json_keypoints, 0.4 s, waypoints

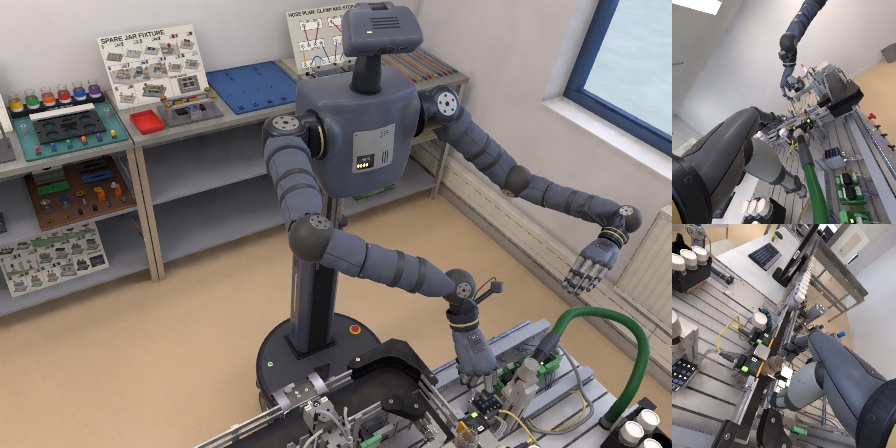R 665 -59 255, -1 -1 -100, 100 -2 -1, 58, tips 15 10 125, 24 83 125, 7 83 125, -10 40 66, -22 39 60. L 581 330 293, 15 -48 -86, -25 83 -50, 96, tips 15 12 123, 21 -106 124, 4 -106 125, -13 -107 122, -28 -104 102. Base. Camera 1064 -710 1247, -63 42 -65, 49 87 8
{"right": {"points": [666.2, -58.7, 375.5, 626.4, -58.7, 255.7, 704.5, -60.0, 255.2], "thumb": [14.7, 10.0, 124.7], "index": [23.9, 83.1, 125.4], "middle": [6.6, 83.1, 125.1], "ring": [-9.6, 40.0, 65.9], "little": [-21.5, 39.0, 59.6]}, "left": {"points": [563.3, 387.8, 396.7, 566.5, 378.1, 263.9, 595.9, 282.3, 322.2], "thumb": [15.0, 12.0, 123.1], "index": [21.1, -105.7, 124.2], "middle": [4.0, -106.2, 125.3], "ring": [-12.5, -106.9, 121.5], "little": [-28.1, -104.4, 102.2]}, "base": [0.0, 0.0, 0.000]}

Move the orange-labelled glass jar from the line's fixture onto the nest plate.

{"right": {"points": [734.5, -90.5, 318.7, 695.5, -90.1, 198.7, 773.8, -90.0, 198.8], "thumb": [14.8, 9.8, 124.7], "index": [23.9, 83.2, 125.4], "middle": [6.6, 83.2, 125.1], "ring": [-9.6, 40.0, 66.0], "little": [-21.3, 39.1, 59.0]}, "left": {"points": [563.5, 388.2, 396.5, 566.6, 378.4, 263.6, 596.0, 282.6, 322.1]}}
